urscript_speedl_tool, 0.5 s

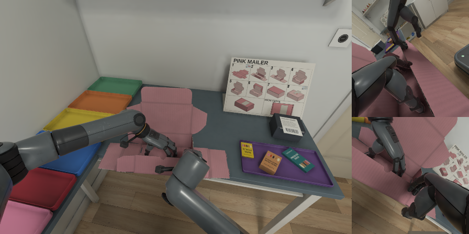R 45 565 342, 1 100 2, 19 -2 98, 47, tips 17 15 123, 26 78 124, 6 78 125, -15 79 121. L -68 605 435, 3 100 1, -99 3 13, 96, tips 17 13 122, 29 -105 124, 6 -109 124, -18 -107 121. Base. Head 9 41. Camera 1402, 0 66 75, 100 0 0

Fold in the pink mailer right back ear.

speedl(in_tool([-0.007, -0.060, -0.023, -0.19, -0.01, 0.00]), a=5) # right
rq_move(128) # right
set_thumb([0.000, 0.000, 0.000]) # right
set_index([0.000, 0.000, 0.000]) # right
set_middle([0.000, 0.000, 0.000]) # right
set_ring([0.000, 0.000, 0.000]) # right
speedl(in_tool([0.000, 0.000, 0.000, 0.00, 0.00, 0.00]), a=5) # left
rq_move(0) # left
set_thumb([0.001, -0.003, 0.001]) # left
set_index([0.000, 0.000, 0.000]) # left
set_middle([0.000, 0.003, 0.001]) # left
set_ring([0.000, 0.000, 0.000]) # left
set_base([0.000, 0.000, 0.000])
set_head([0.00, 0.00])
